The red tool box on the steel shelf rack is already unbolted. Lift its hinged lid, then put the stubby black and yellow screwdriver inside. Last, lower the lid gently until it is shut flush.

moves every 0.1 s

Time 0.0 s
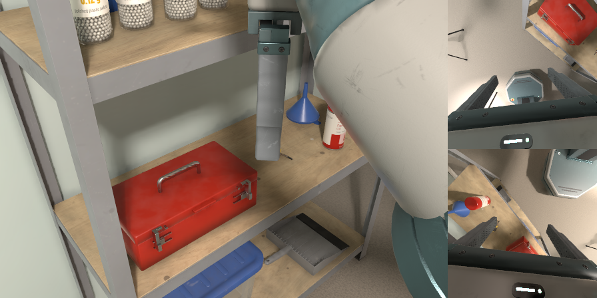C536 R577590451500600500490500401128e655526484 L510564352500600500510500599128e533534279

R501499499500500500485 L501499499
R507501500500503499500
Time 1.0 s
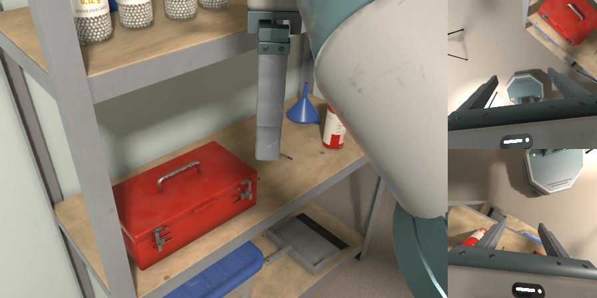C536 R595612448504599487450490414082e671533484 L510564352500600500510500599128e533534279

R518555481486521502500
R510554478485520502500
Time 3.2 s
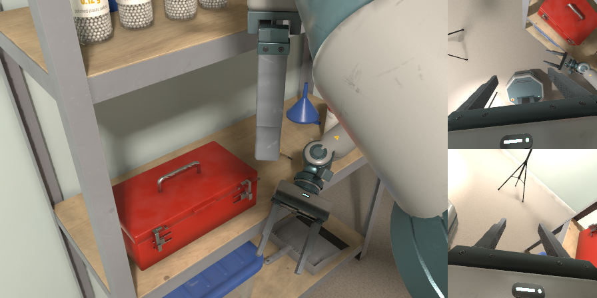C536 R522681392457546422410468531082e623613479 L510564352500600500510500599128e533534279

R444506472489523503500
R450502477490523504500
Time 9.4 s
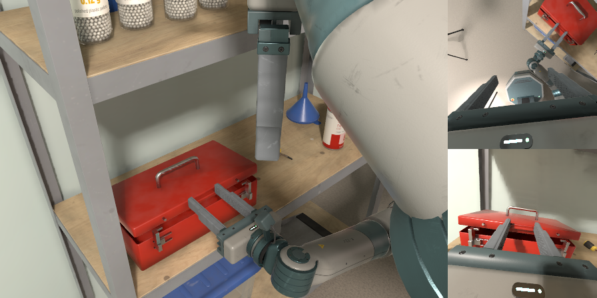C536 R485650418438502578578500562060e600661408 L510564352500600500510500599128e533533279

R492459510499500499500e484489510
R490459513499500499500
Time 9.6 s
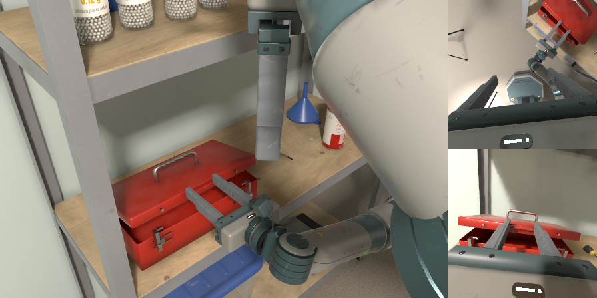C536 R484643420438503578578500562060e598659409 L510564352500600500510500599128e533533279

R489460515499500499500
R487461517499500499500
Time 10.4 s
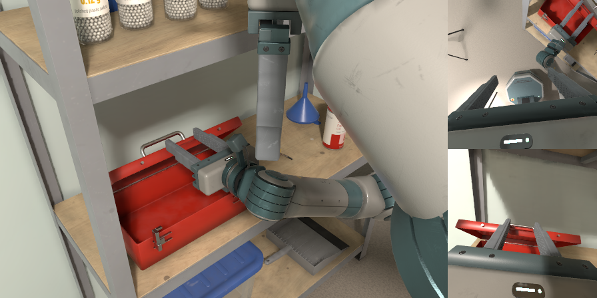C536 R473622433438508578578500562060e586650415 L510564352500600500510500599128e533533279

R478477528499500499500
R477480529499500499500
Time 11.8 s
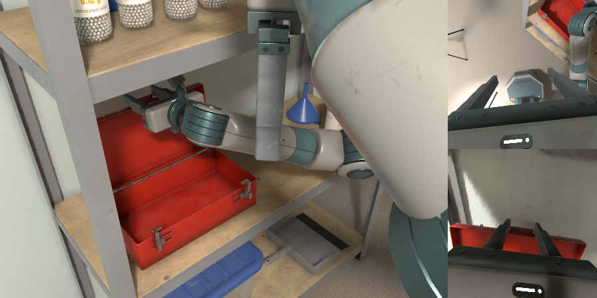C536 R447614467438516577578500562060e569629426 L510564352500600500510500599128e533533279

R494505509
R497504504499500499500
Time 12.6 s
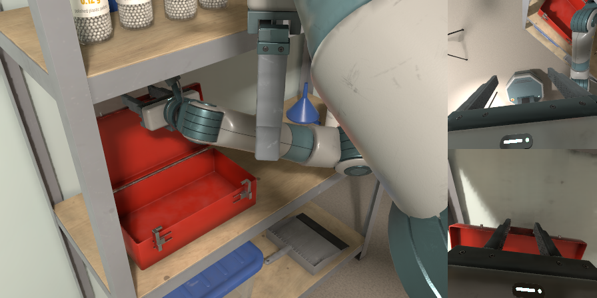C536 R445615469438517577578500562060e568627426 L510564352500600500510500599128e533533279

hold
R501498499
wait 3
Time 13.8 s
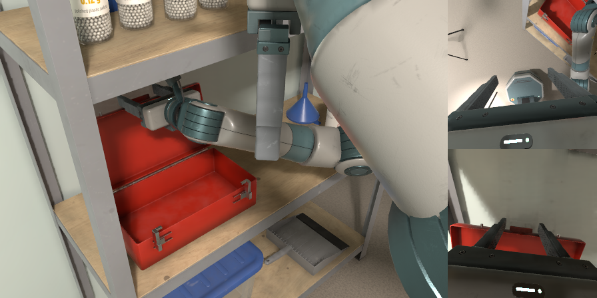C536 R446615468439517577578500562082e568627426 L510564352500600500510500599128e533533279

R524498476501500499500
R535501472502500498500
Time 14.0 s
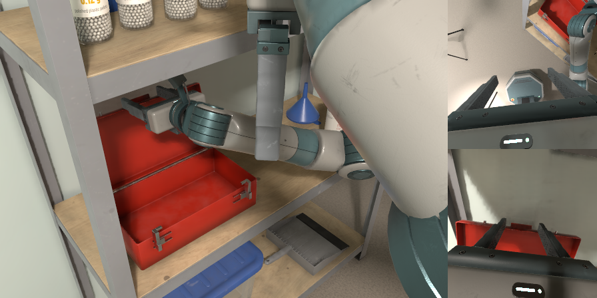C536 R448615465438517577578500563082e570629426 L510564352500600500510500599128e533533279

R544510481501500497500
R549522496500499495500
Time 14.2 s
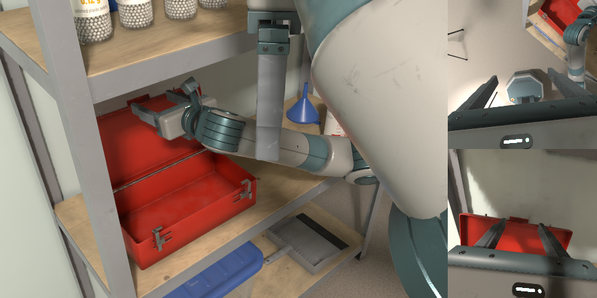C536 R456617460438518577578498563082e574634426 L510564352500600500510500599128e533533279

R552533512498499493500
R553538522497499492496
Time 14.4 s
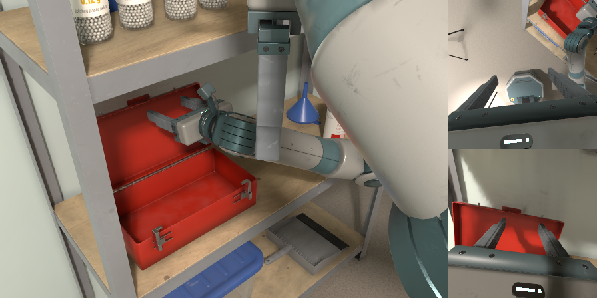C536 R465623463438521576577496564082e581638430 L510564352500600500510500599128e533533279

R552540525495499491500
R552540526493498490496
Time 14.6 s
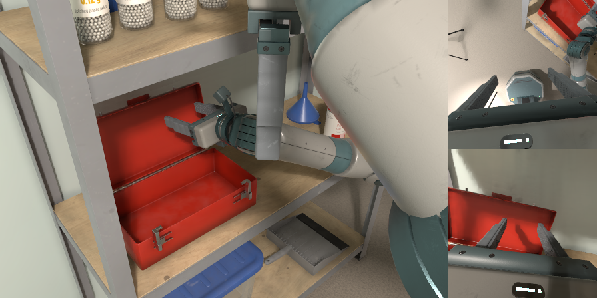C536 R473629467439527575576494564074e589642435 L510564352500600500510500599128e533533279

R552539527491498489500
R553538527490498489496
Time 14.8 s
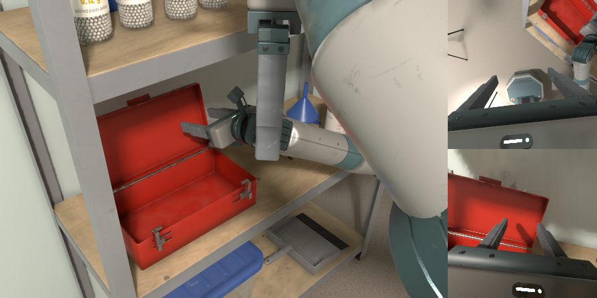C536 R482636471440534572575492566070e597644440 L510564352500600500510500599128e533533279

R554537527488498488500e545505528
R555535527487498487496e545502528
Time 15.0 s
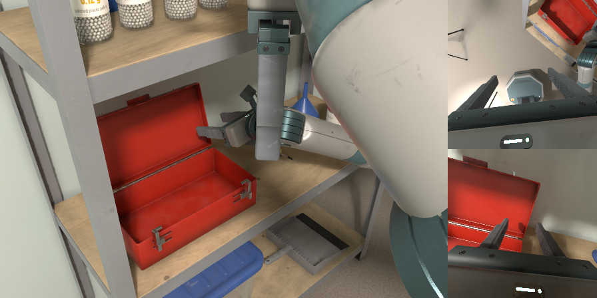C536 R490642476441543569573492567066e605645445 L510564352500600500510500599128e533533279

R557533527485497486500e545497529
R558530526484497486496e545493531
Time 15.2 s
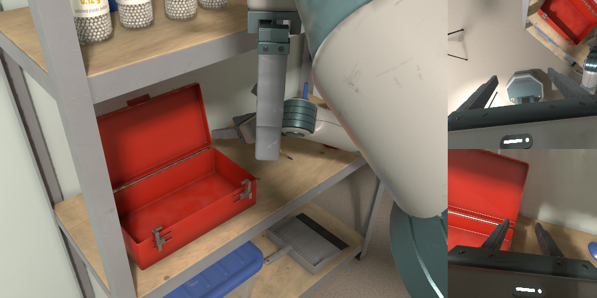C536 R500648480444553564571492569062e613645450 L510564352500600500510500599128e533533279

R559528525483496486500e546489532
R560526525483496486496e546486531
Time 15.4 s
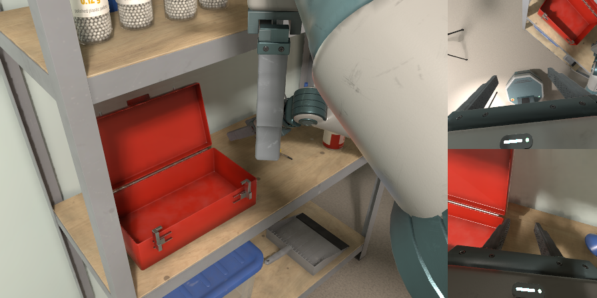C536 R509653485447563557569494572058e621644455 L510564352500600500510500599128e533534279

R560526525483495486500e546483530
R560525525484495486500e546482528
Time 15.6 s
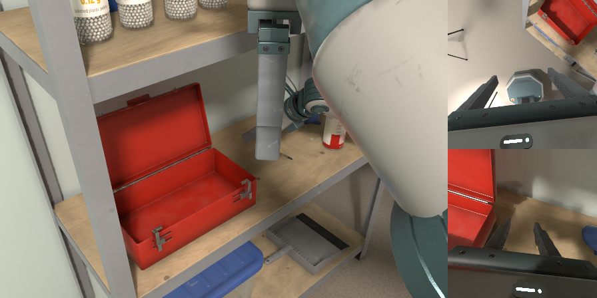C536 R519657489450572549567496574058e629641460 L510564352500600500510500599128e533533279

R556525524485495487500e543482524
R550525522487495488500e537484519
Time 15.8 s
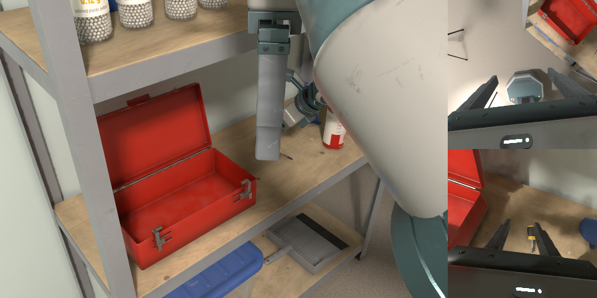C536 R528662493454579541564497577058e637638464 L510564352500600500510500599128e533534279

R538524519489496490500
R525523514491496492500
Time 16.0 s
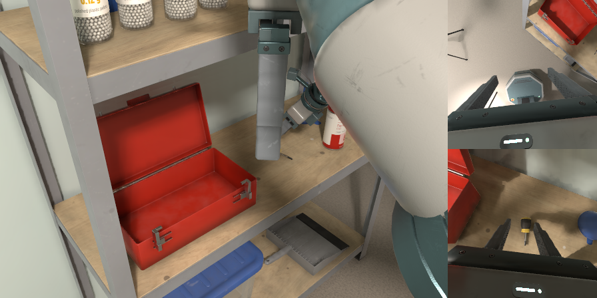C536 R534666496458584535562499578058e643636467 L510564352500600500510500599128e533534279

R514517509494497495500
R507509505
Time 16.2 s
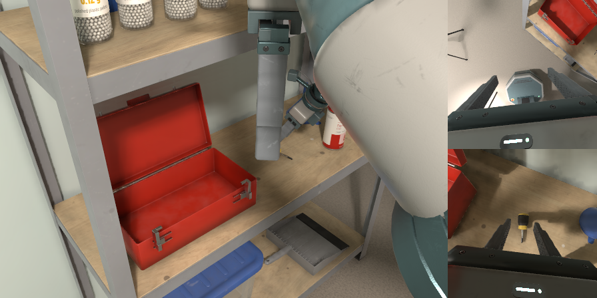C536 R536669497459586531561500580058e645635468 L510564352500600500510500599128e533534279

R503502502499500499500
hold
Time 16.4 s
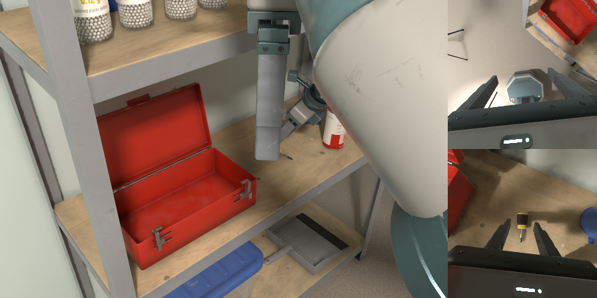C536 R537670498460586530561500580058e645634468 L510564352500600500510500599128e533534279

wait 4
R501498499
R501497498
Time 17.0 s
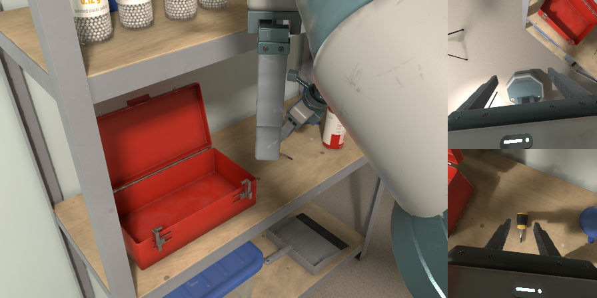C536 R537670498460586531561500579058e645634468 L510564352500600500510500599128e533534279

hold
hold
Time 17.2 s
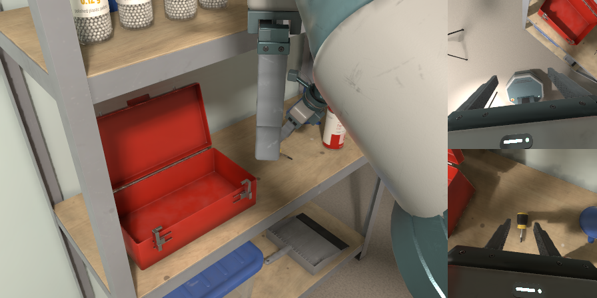C536 R537669498460586531561500579058e645634468 L510564352500600500510500599128e533534279

hold
R500500500
R497507503500498500500
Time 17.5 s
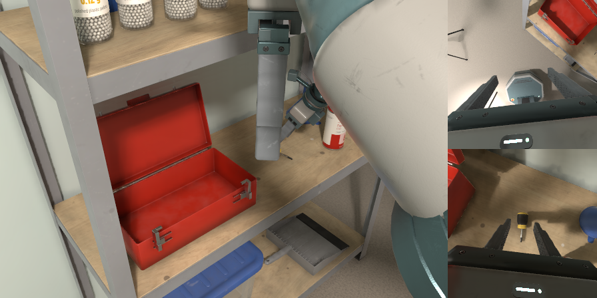C536 R537669498460586531561500579058e645634468 L510564352500600500510500599128e533534279

R492516506500497500500
R488523508500497500500e490506494
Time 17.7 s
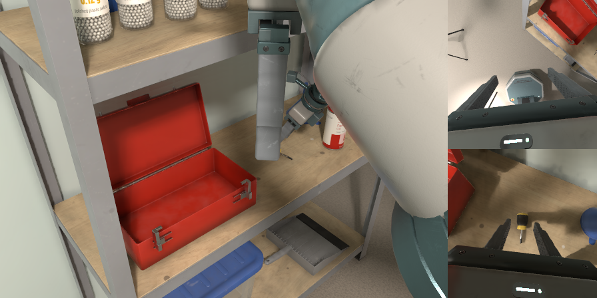C536 R536671499460586530560500580058e645634468 L510564352500600500510500599128e533534279

R487527509500497500500e487508492
R488523508
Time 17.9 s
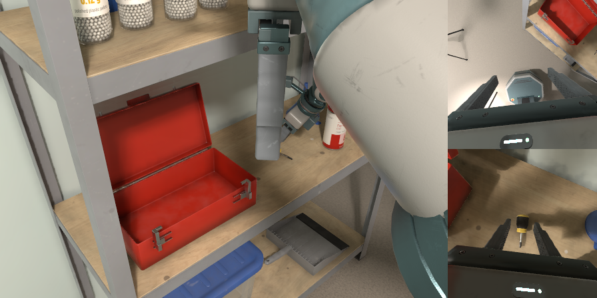C536 R534675500460587529559500581058e643636467 L510564352500600500510500599128e533534279

R491518506
R495510503
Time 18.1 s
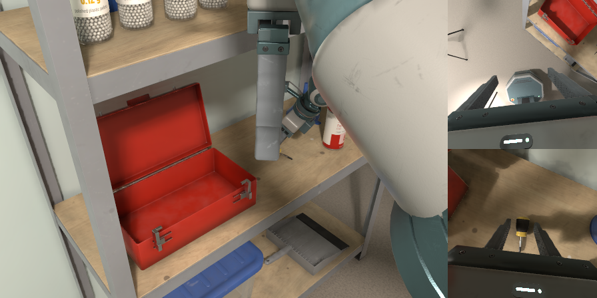C536 R532680501459587529558500582058e641637466 L510564352500600500510500599128e533534279

R498504501
hold
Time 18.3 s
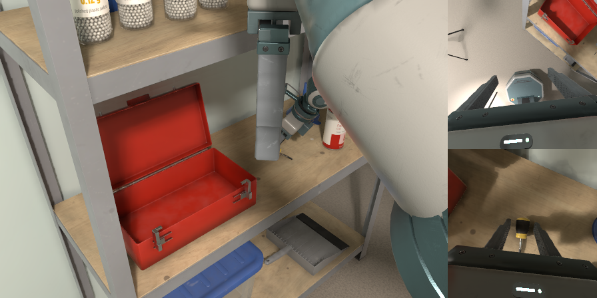C536 R531681502459587529558500582058e641637466 L510564352500600500510500599128e533534279

R501499499500500500460
R501498499500500500460
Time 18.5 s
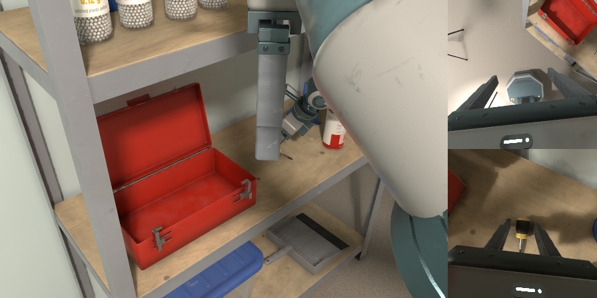C536 R531681502459587529558500582053e641637466 L510564352500600500510500599128e533534279

R501498500500500500460
R500498500500500500490
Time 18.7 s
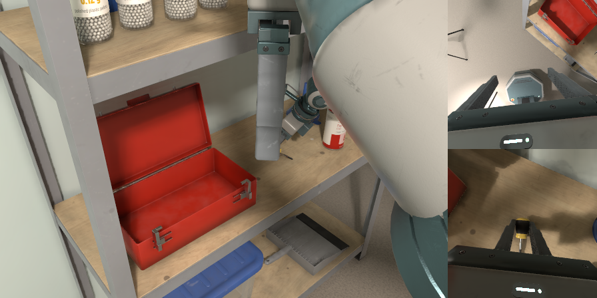C536 R531681502459587529558500582035e641637466 L510564352500600500510500599128e533534279

R501497499500500500490
R504492497500500500490
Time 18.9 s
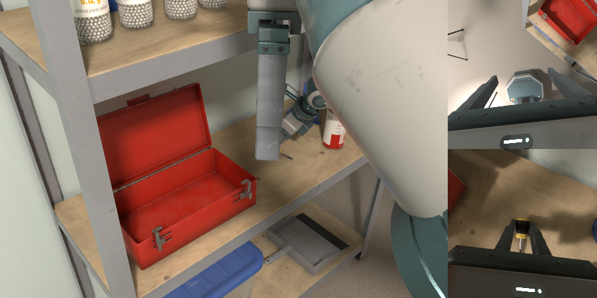C536 R531681502459587529558500582035e641637466 L510564352500600500510500599128e533534279

R507485495
R511477492
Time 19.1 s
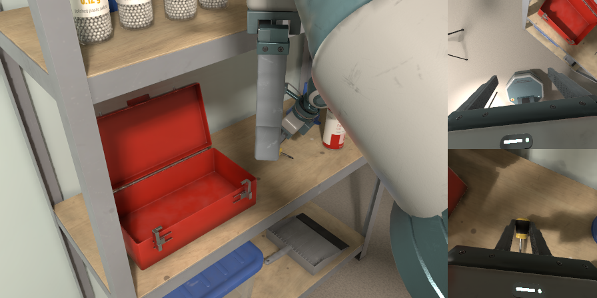C536 R532680501459587529558500582035e642636467 L510564352500600500510500599128e533534279

R513472491
R513472490e507495505
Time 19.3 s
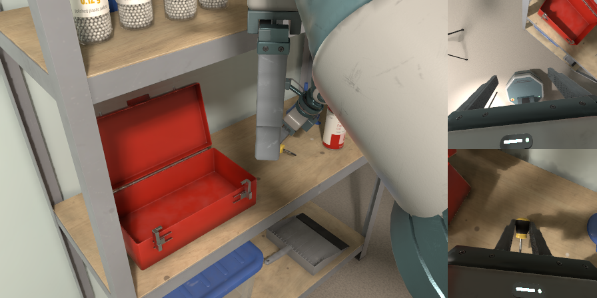C536 R534676500459587529558500582035e643635468 L510564352500600500510500599128e533533279

R512475491
R508482494
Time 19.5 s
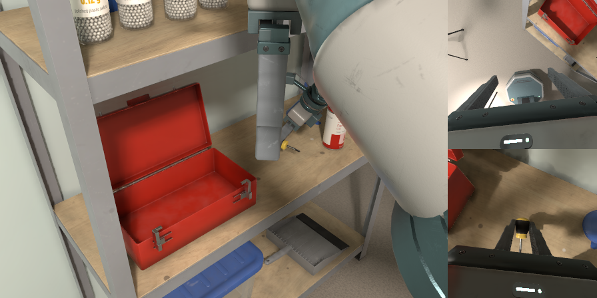C536 R535672499459587529558500582035e645634469 L510564352500600500510500599128e533534279

hold
hold
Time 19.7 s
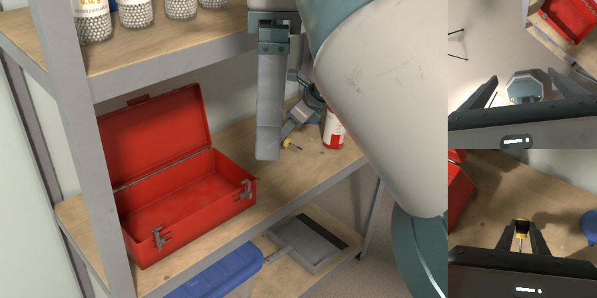C536 R536669498459587529558500582035e645634469 L510564352500600500510500599128e533534279

R501498499
hold
hold
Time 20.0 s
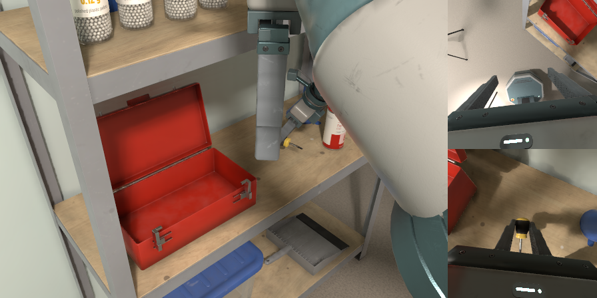C536 R537669498459587529558500582035e645634469 L510564352500600500510500599128e533534279

R493492490502499503500
R484485481504498505500
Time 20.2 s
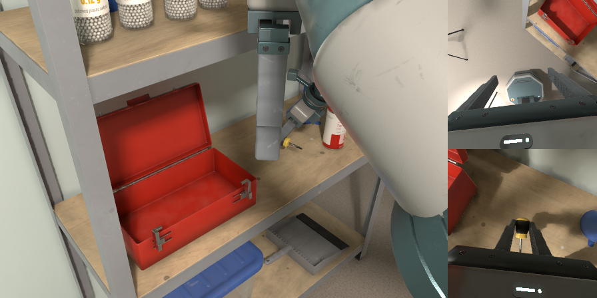C536 R535668497458586529557500582035e645634469 L510564352500600500510500599128e533534279

R470479470505496508500
R459476463506494509500e473511489
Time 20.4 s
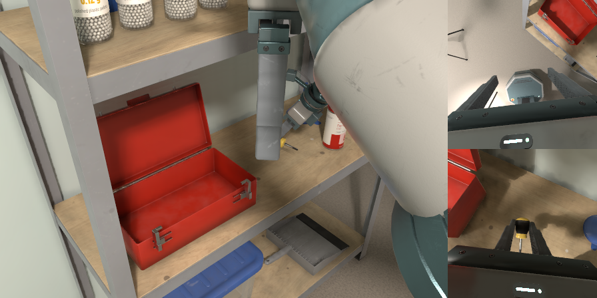C536 R530665492454583531555500583035e643635468 L510564352500600500510500599128e533534279

R450474459505493510500e464512486
R447473457504492509500e458510485
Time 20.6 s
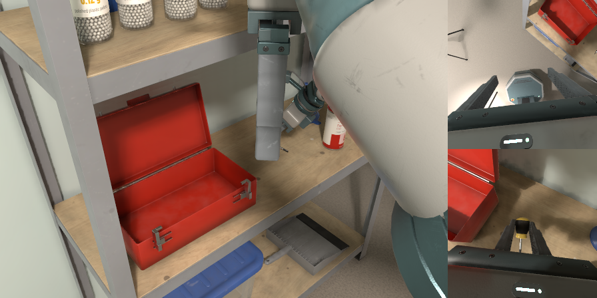C536 R522661485448580531552500585035e638637466 L510564352500600500510500599128e533534279

R447472456503492507500e454506485
R448474454503491505500e450503485
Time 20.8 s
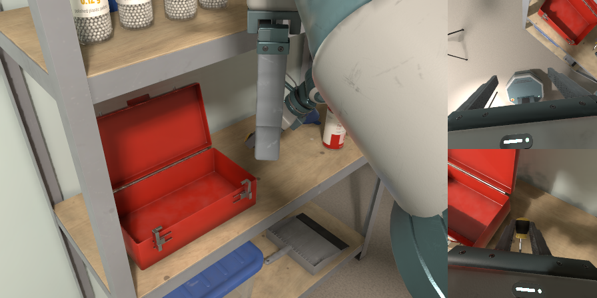C536 R513657479444577530548500588035e631638464 L510564352500600500510500599128e533533279

R449479452502491502500e446501482
R450487450500491499500e442500479
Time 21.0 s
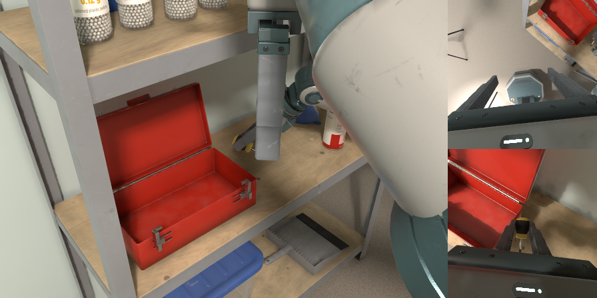C536 R505654471442576529544500590035e623638461 L510564352500600500510500599128e533534279

R452497449499492495500e440499475
R454508449498493493500e441498471
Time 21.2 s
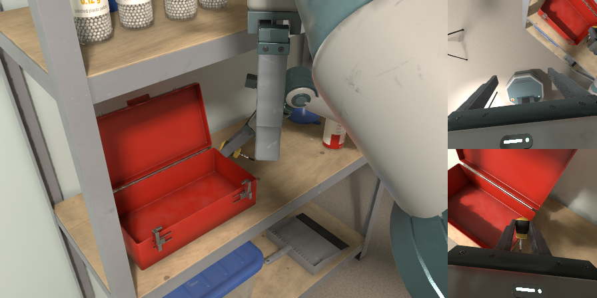C536 R499654465443578526541499591035e613638458 L510564352500600500510500599128e533534279

R459517453497494491500e446498470
R465523460497495490500
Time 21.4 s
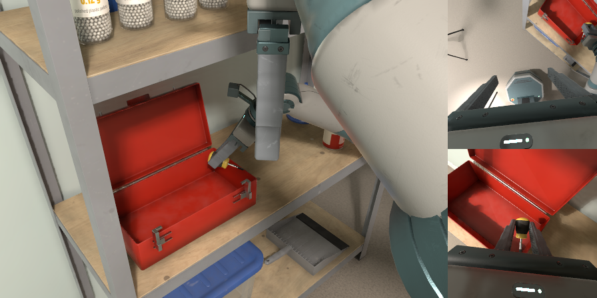C536 R491656457446581523537498593035e604638453 L510564352500600500510500599128e533533279

R474525472497496491500
R482522482498496493500
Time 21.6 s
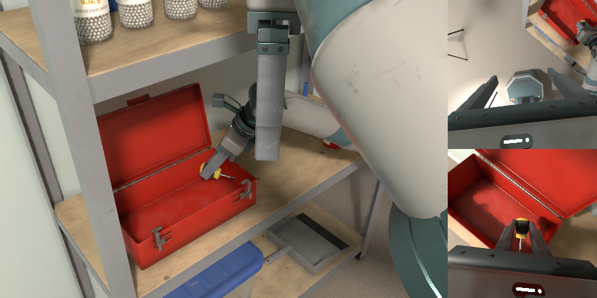C536 R485662451451585520535498594035e597637449 L510564352500600500510500599128e533533279

R490514491498498496500
hold
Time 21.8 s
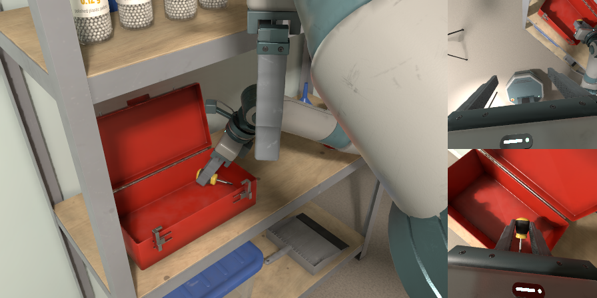C536 R483665449453586518533498594035e594637447 L510564352500600500510500599128e533533279

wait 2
R501498499
hold
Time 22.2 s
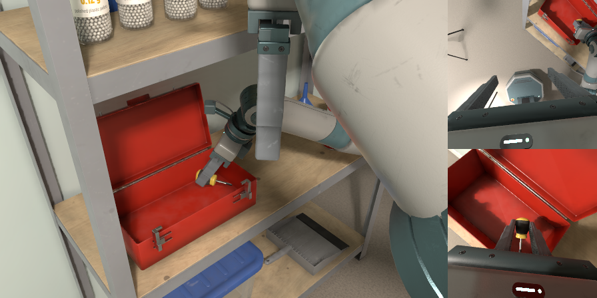C536 R483665449453586518533498594035e594637447 L510564352500600500510500599128e533533279

R498504500
R493513503
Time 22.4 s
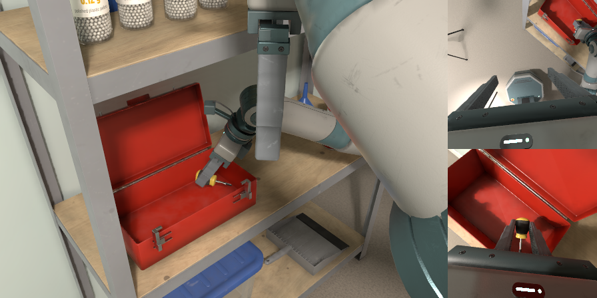C536 R483666449453587518533498594035e594637447 L510564352500600500510500599128e533533279

R488522505
R485526506
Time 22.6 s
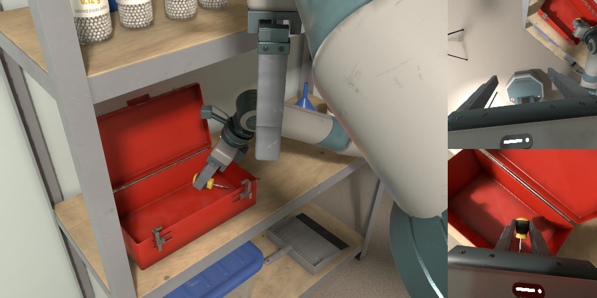C536 R480670451453587518533498594035e593637446 L510564352500600500510500599128e533533279

R485527505
R487524504e492503488
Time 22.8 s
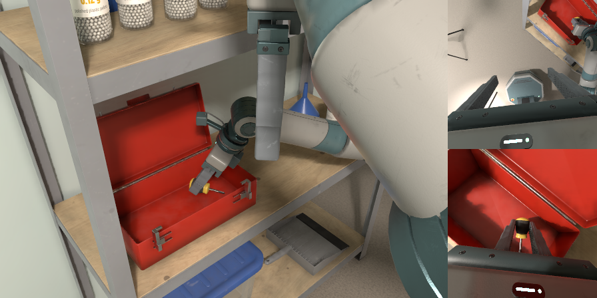C536 R478675452453587518533498594035e592637445 L510564352500600500510500599128e533533279

R490519504
R493514503
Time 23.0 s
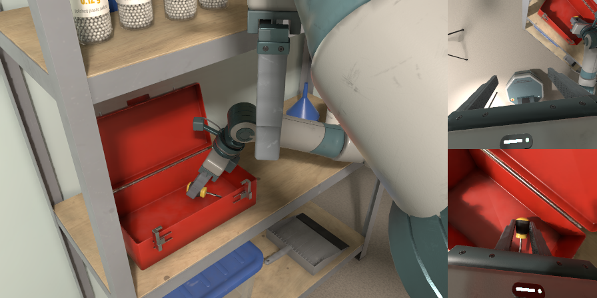C536 R476678452453587518533499594035e591638443 L510564352500600500510500599128e533533279

R495509502
hold
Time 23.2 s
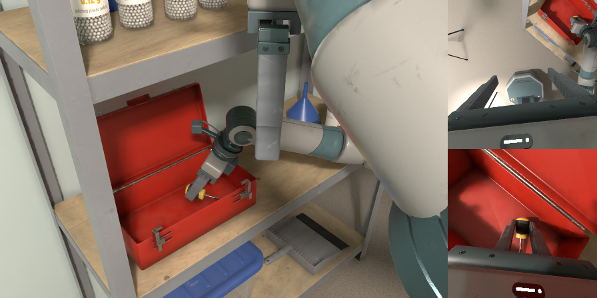C536 R475680453453587518533498594035e590638442 L510564352500600500510500599128e533533279

hold
R501499499
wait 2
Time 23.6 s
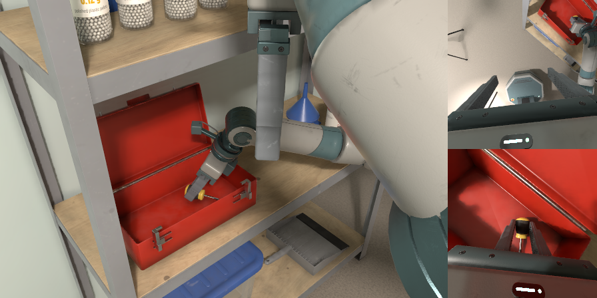C536 R475680453453586518533498594035e590638442 L510564352500600500510500599128e533533279

R501498499500500500514
hold
